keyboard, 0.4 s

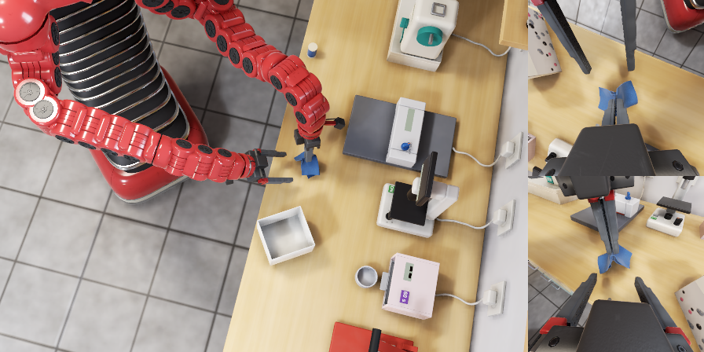R 95 1611 565, 79 59 19, 23 0 -97, 70. L 162 1596 594, 5 98 -19, -23 20 95, 2. Camera 1657, 2 95 32, 100 -2 0

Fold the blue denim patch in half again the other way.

L> d2 f21 s10 x2
